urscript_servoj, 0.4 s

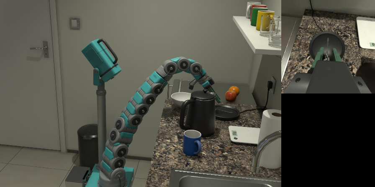R joints -43 8 7 4 -33 34 15, 631 168 1001, 63 1 -77, 1 -100 -1, 30. Torso joints 208. Camera 451 -1641 1722, -14 92 -37, 99 15 2
servoj([-0.7526, 0.1391, 0.1175, 0.0650, -0.5767, 0.5903, 0.2663])
rq_move(159)
set_torso([0.208])

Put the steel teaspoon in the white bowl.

servoj([-0.7423, 0.1659, 0.1351, 0.0564, -0.5629, 0.5853, 0.2509])
